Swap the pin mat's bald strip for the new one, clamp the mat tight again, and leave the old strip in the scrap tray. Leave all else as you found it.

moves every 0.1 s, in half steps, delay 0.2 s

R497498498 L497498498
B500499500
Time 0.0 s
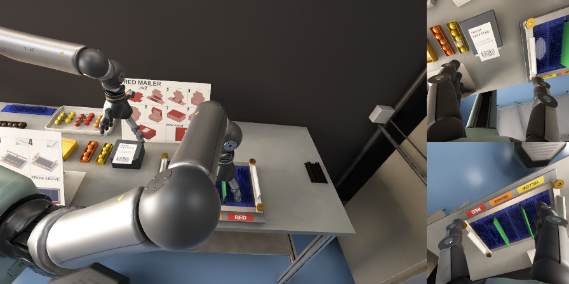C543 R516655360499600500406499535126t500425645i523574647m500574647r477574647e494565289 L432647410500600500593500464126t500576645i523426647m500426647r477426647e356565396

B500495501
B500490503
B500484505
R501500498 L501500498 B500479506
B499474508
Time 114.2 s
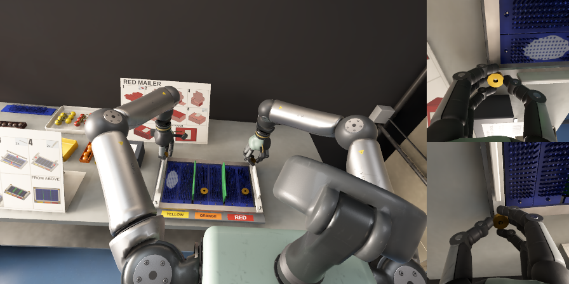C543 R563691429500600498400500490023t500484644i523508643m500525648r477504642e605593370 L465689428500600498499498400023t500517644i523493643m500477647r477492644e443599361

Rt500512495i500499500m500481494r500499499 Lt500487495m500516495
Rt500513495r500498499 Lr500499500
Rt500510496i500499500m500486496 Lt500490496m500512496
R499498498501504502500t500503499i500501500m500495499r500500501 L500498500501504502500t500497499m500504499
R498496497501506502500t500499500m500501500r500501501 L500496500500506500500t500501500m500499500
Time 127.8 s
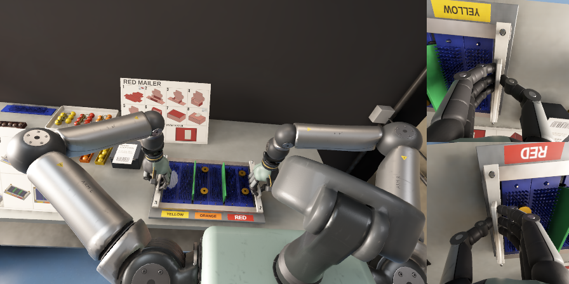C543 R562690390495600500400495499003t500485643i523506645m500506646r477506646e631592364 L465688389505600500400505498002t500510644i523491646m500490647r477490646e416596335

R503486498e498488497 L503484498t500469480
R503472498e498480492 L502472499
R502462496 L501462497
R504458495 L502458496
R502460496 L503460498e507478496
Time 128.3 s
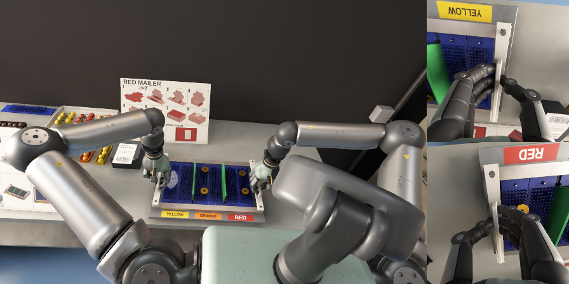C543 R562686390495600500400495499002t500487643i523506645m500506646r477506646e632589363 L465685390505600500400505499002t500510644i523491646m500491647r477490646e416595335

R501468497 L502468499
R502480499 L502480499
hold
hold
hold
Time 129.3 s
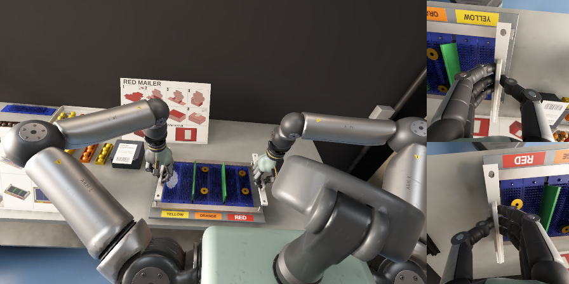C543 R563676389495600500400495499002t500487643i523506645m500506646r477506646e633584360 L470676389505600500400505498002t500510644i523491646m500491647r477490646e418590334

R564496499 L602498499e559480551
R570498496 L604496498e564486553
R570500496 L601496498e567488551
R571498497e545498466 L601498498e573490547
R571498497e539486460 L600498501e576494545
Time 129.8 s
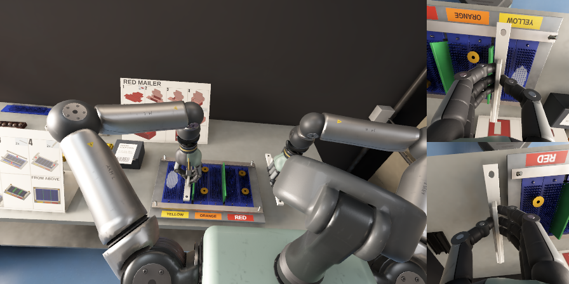C543 R579675390495600500400495499002t500487643i523506645m500506646r477506646e644585354 L497675390505600499400505499002t500510644i523491646m500491647r477490646e433585347

R571498497e537492461 L600498501e579498543
R571498497e541504466 L601498498e582498540
R572498496t500527484m500483491r500481490e541512466 L601498498499500498500e584498536
R571498497e537512469 L600498501e588500531
R569498498e536512467 L602498500
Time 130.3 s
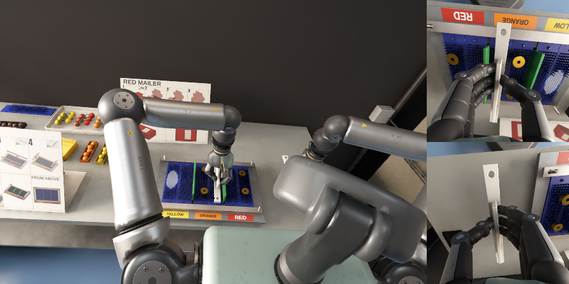C543 R599675390495600500400495499002t500487643i523506645m500506646r477506646e657584343 L525675390505600499400505499002t500510644i523491646m500491647r477490646e454583359

R569498498e533514469 L599498499
R566500498e530518473 L599498499
R561504496e525516476 L599496499
R547514497e519514484 L598498500
R534524498 L598498500
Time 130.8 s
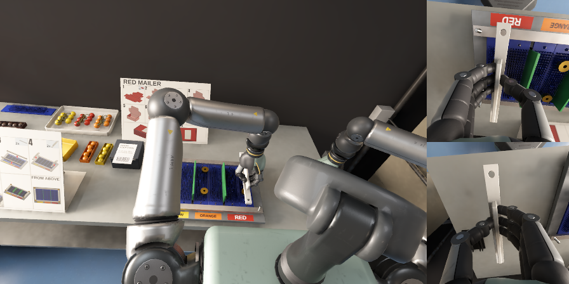C543 R619676390495600500400495499002t500487643i523506645m500506646r477506646e668588333 L553675390505600498400505499002t500510644i523491646m500491647r477490646e479583365

R518532499 L595500499
R506536499 L590504498t500470481i500520490m500521490r500518491
R499534498 L571520497
R496532498 L546536498
R496534498 L520546498
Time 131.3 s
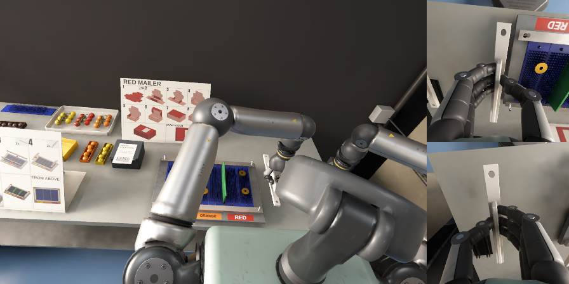C543 R626683390495600500400495499002t500487643i523506645m500506646r477506646e671593331 L578676391505600498400505499002t500510644i523491646m500491647r477490646e506587364

R497532499 L502550499
R497532499 L496550498
R498532497 L498548497500500500500e510526506
R499526498 L498542497
R499518498 L498530497
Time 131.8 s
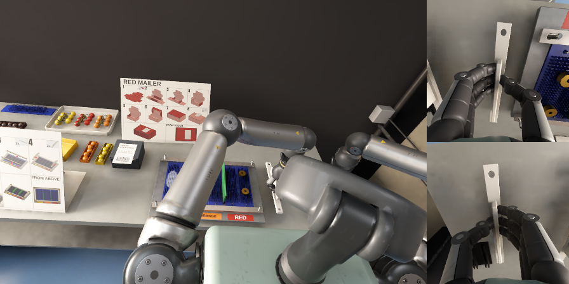C543 R625694390495600500400495499002t500487643i523506645m500506646r477506646e672597334 L584690391505600498400505498002t500510644i523491646m500491647r477490646e513595365

R498508497 L496518498
R498500497
hold
hold
hold
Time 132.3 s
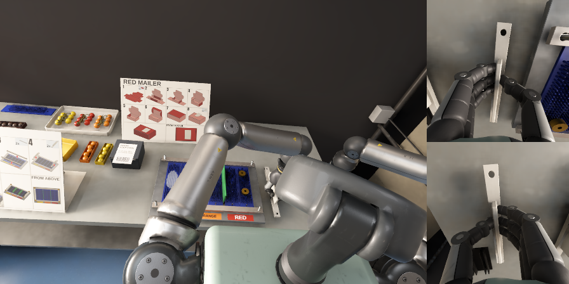C543 R626698390495600500400495499002t500487643i523506645m500506646r477506646e672599335 L584696391505600498400505498002t500510644i523491646m500491647r477490646e514599366

hold
R495498499
R495496499 L495496499
hold
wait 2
R498500497t500527485i500484493r500480490 L498502497
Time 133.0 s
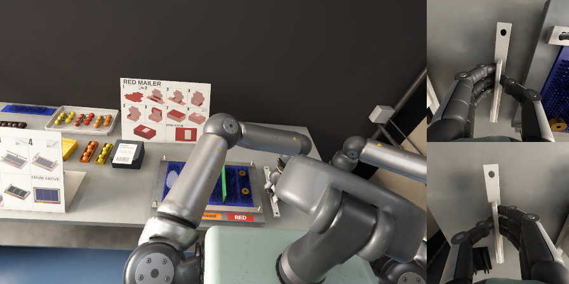C543 R625698390495600500400495499002t500487643i523506645m500506646r477506646e672599335 L584696391505600498400505498002t500510644i523491646m500491647r477490646e513599367

R496506498 L498506497
R497508499 L498508497
R499508498e502514503 L499508498
R499508498e505518501 L497510499
R499510498e503518505 L496510498
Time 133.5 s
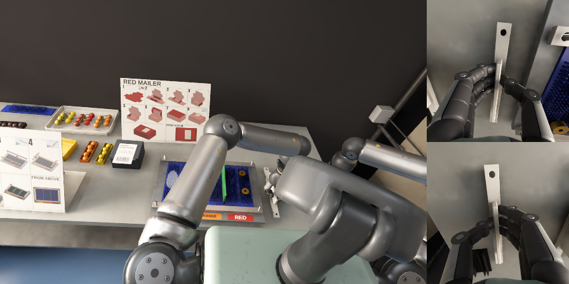C543 R625699390495600500400495499002t500487643i523506646m500506646r477505646e671600335 L584698391505600498400505498002t500510644i523491646m500491647r477490646e513600367

R499498498e496500505 L498496497
hold
R497498499
hold
hold
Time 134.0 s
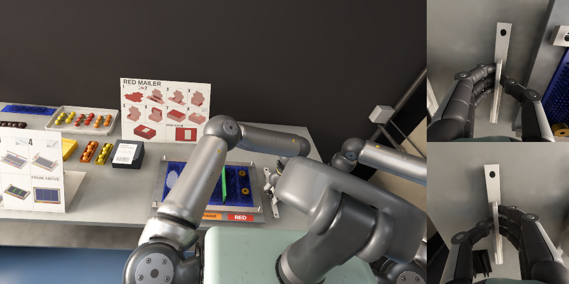C543 R625700390495600500400495499002t500487643i523506646m500506646r477505646e672602335 L584699391505600498400505499002t500510644i523491646m500491647r477490646e514601367

hold
Rt500521490i500487494m500487494r500485492 Lt500477488i500515493m500516493r500514494
R499498498500502500500t500507497i500496498m500495498r500495498 L497498499500498500500t500492497i500505498m500505498r500505498
Rt500499500i500501500m500501500r500501500 L497498499500496500500t500501500i500499500m500499500r500499500
R498498497500502500500 L498496497
R496488498500500500500i500501500m500501500r500501500 L498480497500500500500i500499500m500499500r500499500
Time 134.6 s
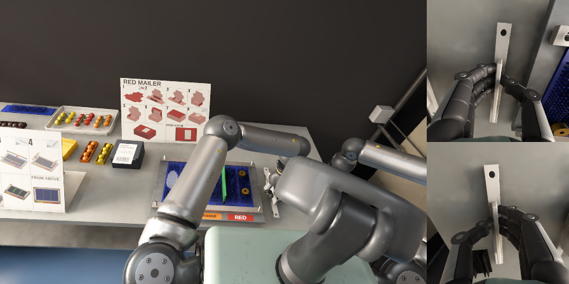C543 R625700390495600500400495500003t500486643i523506646m500506646r477505646e672601335 L584699391505600498400505498002t500510645i523491646m500491647r477490646e514601367

R496474498500498500500t500500499i500501500m500501500 L498458497500504500500t500500499
R498454497t500498500i500503500m500503500r500502500 L497432499t500502499i500497499m500497499r500497499
R498440497500498500500t500492500i500509499m500509499r500509499 L493418500500500500500t500507499i500493499m500493499r500494499
R496432498t500487501i500514500m500514500r500515500 L479428503500492500500t500512499i500490499m500490499r500490500
R496432500500502500500t500489501i500513500r500514500 L457452510500484500500t500511501i500490501m500490500r500490501
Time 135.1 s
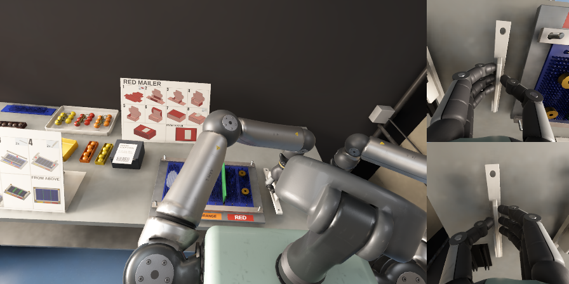C543 R625693390495600500400495499009t500483643i523510646m500509646r477508647e672600334 L584688391505600498400505498008t500513644i523488646m500488647r477487646e513596366

R484446508500510500500t500494501m500508501e486472504 L429476521500474500500t500508501i500493501
R470464516499518498500 L410492528500466500500e423494516
R456478524499528498500t500501500m500502500 L399500530500462500500r500499500e418494512
R446490530500538500500t500502500 L395500530501460502500e422484502
R437496535500544500500 L396498529501462502500e425488498
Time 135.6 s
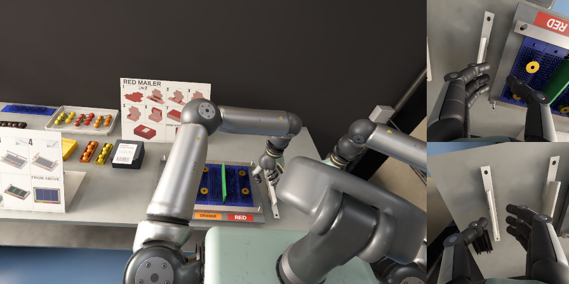C543 R621679393495600501401495509032t500472645i523523646m500522647r477523646e670593334 L567679396505600500403505476030t500525645i523477647m500477647r477477647e498590367

R434498537500546500500 L396496529500462500500e423498500
R429498538502548499500 L396500532498460501500e425504498
R429498538502548499500 L397500531499460503500
R432498538500548500500e433486547 L396500529501462502500
R433498540500546500500e428484543 L398498528501462502500
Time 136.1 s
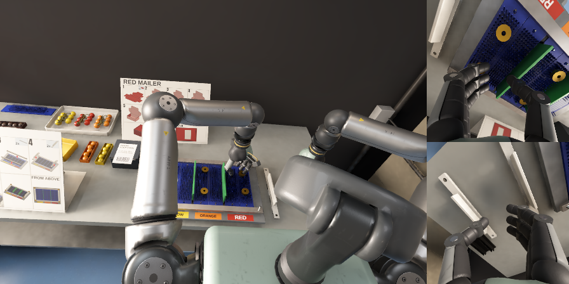C543 R605679402496600502411496546031t500474645i523524646m500523646r477523646e657590347 L541679405505600501417505445031t500525645i523477647m500477647r477477646e475588367

R430496539502546499500e429494545 L396498529501460502500
R431496537500548500500e432506543 L397498531500460500500e455490483
R430496539501548502500e429510540 L397500531500460500500e458490481
R432498538501548502500e421502536 L397498531501462502500e460502484
R430498539502548499500e415498530 L397498531499462503500
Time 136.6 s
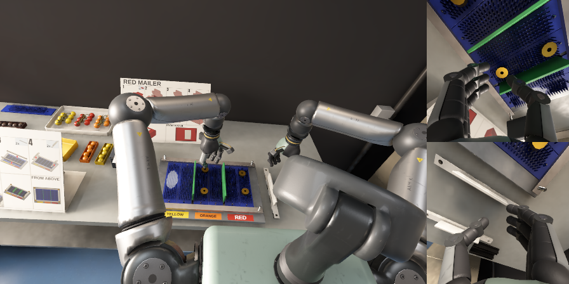C543 R584679414498600503444497583031t500474645i523524646m500523646r477523646e639587359 L510679415503600503446504416031t500525645i523477647m500477647r477477646e457588363

R432498538502546499500e415506530 L399498530499462503500
R436500538500544500500 L399498530501460502500
R443502534501540502500 L401500529501460502500
R454512525503532501500 L407502528501464502500
R468520517503522501500 L421506524501470502500
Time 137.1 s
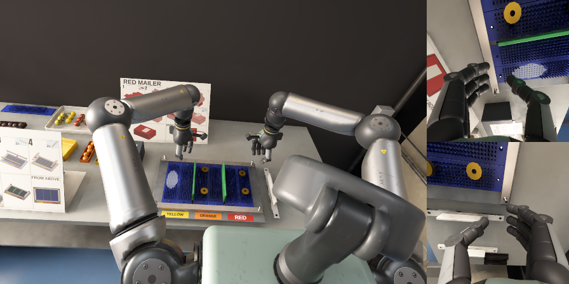C543 R566679425500600503484497599031t500474645i523524646m500523646r477523646e617589367 L482679424501600504480504402031t500525645i523477647m500477647r477477646e446589359

R486524508500512500500 L448512515501478502500
R498520501500504500500 L477518504500488500500
R503512498 L493514500
L501502497501500502500
hold
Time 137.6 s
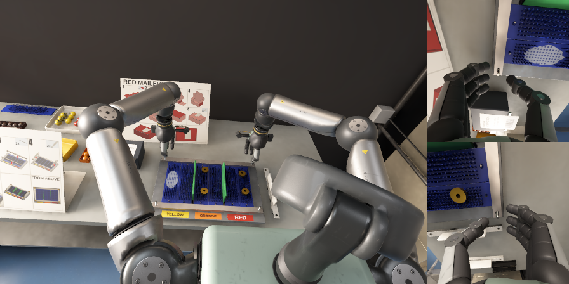C543 R559685429500600503499497600031t500474645i523524646m500523646r477523646e607594371 L466683429501600503501503400031t500525645i523477647m500477647r477477646e441594358

hold
R501498497 L502498499
hold
hold
R505500497
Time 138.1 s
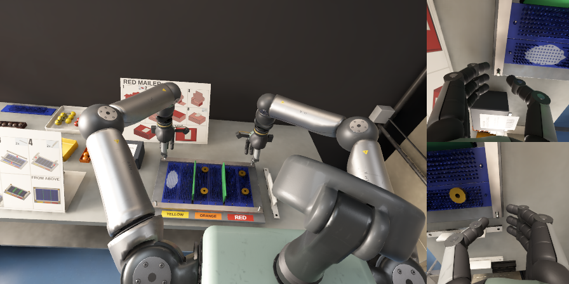C543 R560685429500600503499497600031t500474645i523524646m500523646r477523646e608595371 L467683429500600504501504400031t500525645i523477647m500477647r477477646e441594358

hold
hold
hold
R501514497 L501512497
R501530497 L501528497e508512509
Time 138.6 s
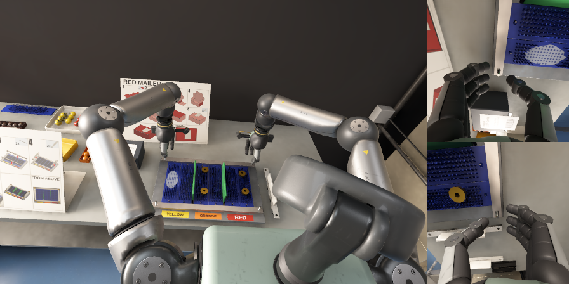C543 R560685429500600503499497600031t500474645i523524646m500523646r477523646e608595371 L467683429500600504501504400031t500525645i523477647m500477647r477477646e441595358

R502542496 L501542497
R502546496 L501546497
R502540496e495522508 L500540496
R501526497e493514504 L501528495
R501512497e495510503 L502512496
